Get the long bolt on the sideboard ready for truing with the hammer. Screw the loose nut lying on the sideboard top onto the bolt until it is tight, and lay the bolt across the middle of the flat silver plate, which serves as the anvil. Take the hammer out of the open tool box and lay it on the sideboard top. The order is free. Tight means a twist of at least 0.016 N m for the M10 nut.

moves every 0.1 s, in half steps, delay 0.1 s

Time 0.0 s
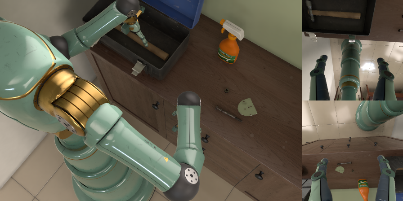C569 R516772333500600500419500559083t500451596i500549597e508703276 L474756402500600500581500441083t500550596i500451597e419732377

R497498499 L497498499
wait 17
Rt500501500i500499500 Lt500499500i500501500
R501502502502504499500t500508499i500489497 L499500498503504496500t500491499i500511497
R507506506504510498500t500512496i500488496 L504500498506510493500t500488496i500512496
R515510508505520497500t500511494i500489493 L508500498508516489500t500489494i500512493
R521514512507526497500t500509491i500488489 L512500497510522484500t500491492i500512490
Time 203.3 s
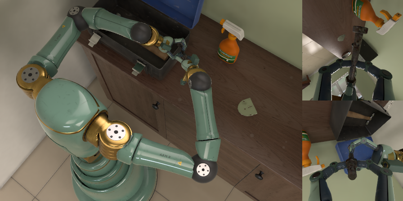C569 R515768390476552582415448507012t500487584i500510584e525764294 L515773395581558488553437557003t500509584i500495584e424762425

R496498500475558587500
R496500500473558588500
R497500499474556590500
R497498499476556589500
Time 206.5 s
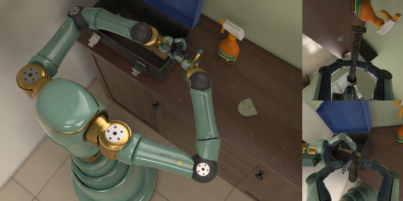C569 R515768390476552582591542499026t500481584i500518584e525762294 L515773395581558488553438557003t500509584i500495584e424762425

R497500499525444413500
R497498499527444412500
R496498500525444413500
R496498500525444413500
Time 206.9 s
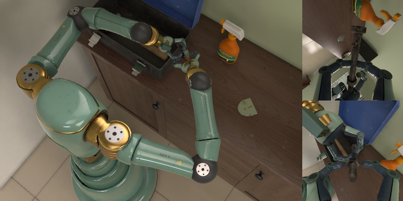C569 R515768390476552582588476541026t500481584i500518584e525762294 L515773395581558488553438557003t500509584i500495584e424762425

R497498499525444413500
R497498499526444410500
R497498499526444410500
R496498500525444413500
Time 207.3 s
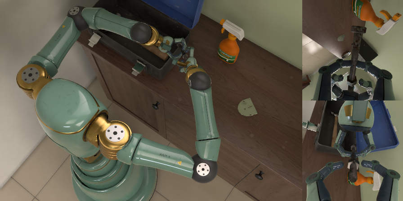C569 R515768390476552582531424557026t500481584i500518584e525762294 L515773395581558488553438557003t500509584i500495584e424762425

R496498500525444413500
R497498499524444411500
R497498499524446411500
R497498499525444413500
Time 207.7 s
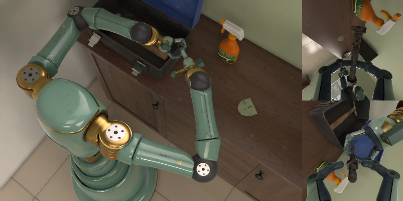C569 R515768390476553582455420539026t500481584i500518584e525763295 L515773395581558488553438557003t500509584i500495584e424762425

R496498500525444413500
R496498500525444413500
R497498499524444411500e501498502
R497498499526444410500
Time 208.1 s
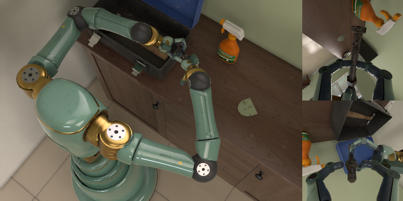C569 R515768390476553582407464496026t500481584i500518584e525764295 L515773395581558488553438557003t500509584i500495584e424762425

R497498499527444412500
R497498499525444413500
R496498500524444411500
R496498500523448416500t500506500i500495500
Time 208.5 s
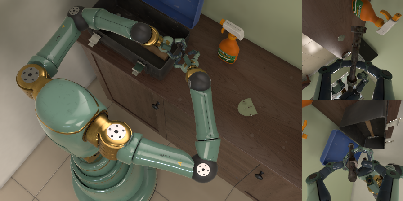C569 R515768390476552582416531456026t500481584i500518584e525764295 L515773395581558488553438557003t500509584i500495584e424762425

R497498499514468449500
R497498499505488482500t500505500i500495500
Ri500495500
Rt500502500i500495500
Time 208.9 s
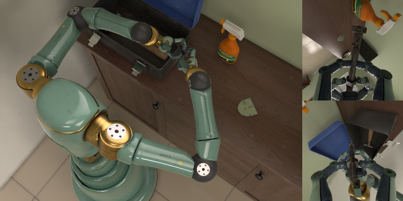C569 R515768390476552582440558445016t500486584i500514584e525765295 L515773395581558488553438557003t500509584i500495584e424762425

Rt500497500i500497500
R496500500499504507500t500500499i500497498
R496500500490524536500t500504497i500493496
R497498499481544567500t500507496i500491494
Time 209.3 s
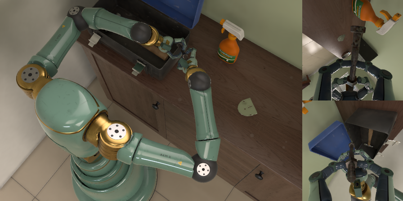C569 R515768390476552582435554447015t500485584i500511584e525765295 L515773395581558488553438557003t500509584i500495584e424762425

R497498499477552582500t500506497
R497498499476554584500t500507497i500490495
R497498499474556585500
R497498499475556587500i500489495e501492502
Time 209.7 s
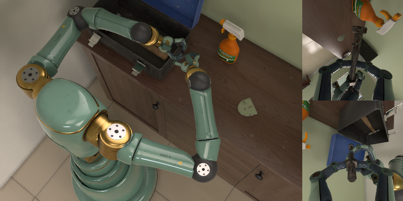C569 R515768390477552582403495476013t500487584i500511584e525765295 L515773395581558488553438557003t500509584i500495584e424762425

R496498500476554586500i500489494
R496498500476554584500
R497500499476554584500
R497500499476556584500
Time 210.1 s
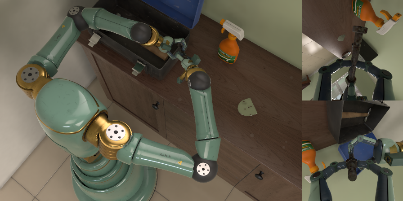C569 R515768391477553582425436520012t500487584i500511584e525763295 L515773395581558488553437557003t500509584i500495584e424762425

R497498499476556586500
R496498500476554586500
R496500500476554584500
R496500497476554584500
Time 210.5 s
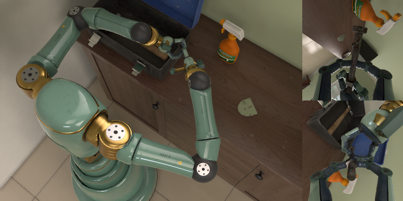C569 R515768391477552582492415552013t500487584i500511584e525763295 L515773395581558488553437557003t500509584i500495584e424762425

R496498497476554586500
R496498500475556587500
R496498500474556585500
R497498499476554584500
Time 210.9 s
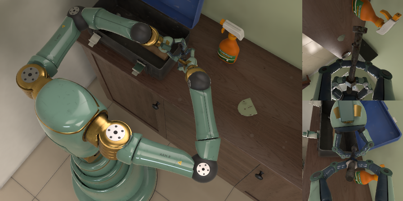C569 R515768391477552582563444554012t500487584i500510584e525763294 L515773395581558488553437557003t500509584i500495584e424762425

R497498499476554584500
R497498499476554584500e502490499
R496498500476556586500
R497498499478552579500
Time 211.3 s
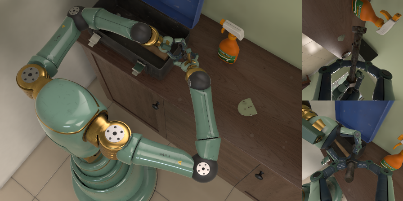C569 R515768391477553582597506524012t500487584i500510584e525762294 L515773395581558488553437557003t500509584i500495584e424762425

R496498497485532549500
R495498498495512518500
R496498500
hold
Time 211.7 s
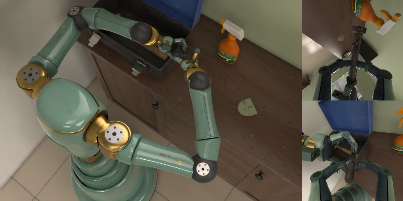C569 R515768391477552582593537503012t500487584i500510584e525761294 L515773395581558488553438557003t500509584i500495584e424762425

Ri500490496
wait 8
Ri500491495
hold
hold
hold
hold
hold
R497498499498502505500
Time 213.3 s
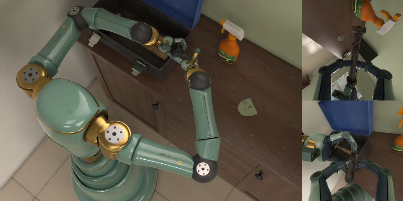C569 R515768391477552582593536503012t500487584i500510584e525761294 L515773395581558488553438557003t500509584i500495584e424762425

R497498499496508515500
R496498500494514520500
R496498500493516523500
R497498499495514522500
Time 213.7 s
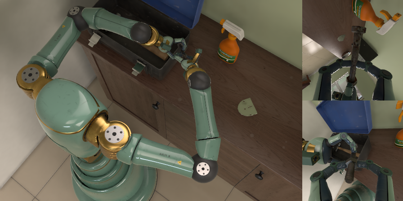C569 R515768391477553582588547495012t500487584i500510584e525761294 L515773395581558488553438557003t500509584i500495584e424762425

R497498499495514522500
R496498497493514523500
R495498498492514521500
R496498500492514521500
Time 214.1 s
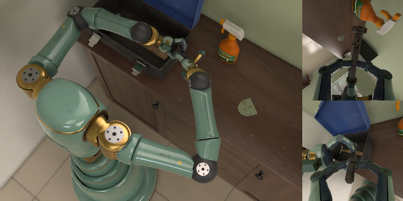C569 R515768391476552582578561484012t500487584i500510584e525761294 L515773395581558488553438557003t500509584i500495584e424762425

R497498499503494492500
hold
Lt500485487i500521481
hold
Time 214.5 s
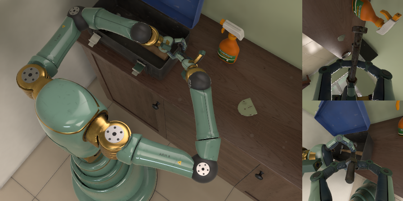C569 R515768391476552582579560485012t500487584i500510584e525761294 L515773395581558488553438557003t500509585i500496584e424762425

hold
Rt500503498i500495498
Rt500500499i500499500
Rt500498500i500502500
Rt500497500i500503500
hold
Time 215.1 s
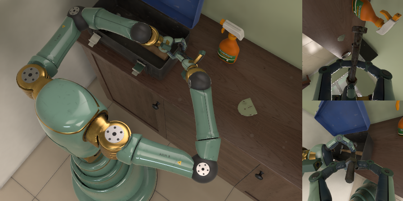C569 R515768391476552582579560485016t500485584i500512584e525761294 L515773395581558488553438557003t500509585i500495584e424762425

hold
hold
hold
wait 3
R496498500501498497500
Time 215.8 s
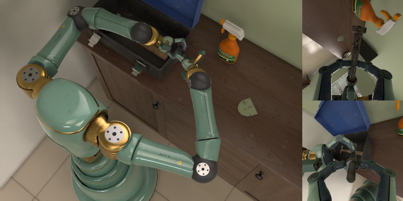C569 R515768391476552582579560485019t500483584i500514584e525761294 L515773395581558488553438557003t500509584i500495584e424762425

hold
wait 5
R498498501
hold
R497498499
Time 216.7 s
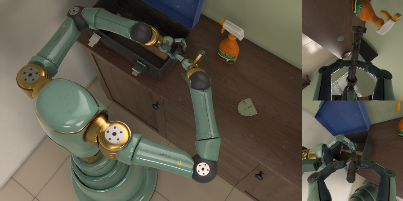C569 R515768391476552582580559486020t500483584i500514584e525761294 L515773395581558488553438557003t500509584i500495584e424762425

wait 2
Rt500506500i500496501
hold
Rt500505500i500495500
Rt500500499i500498499
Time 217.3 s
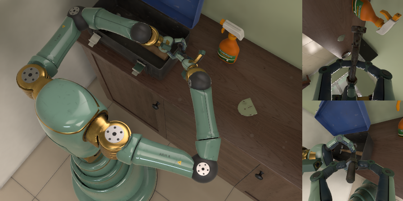C569 R515768391476552582580559486015t500487585i500512585e525761294 L515773395581558488553438557003t500509584i500495584e424762425

Rt500502497i500494496
Rt500505496i500491494
Ri500490494
Rt500506497 Lt500486486i500521482
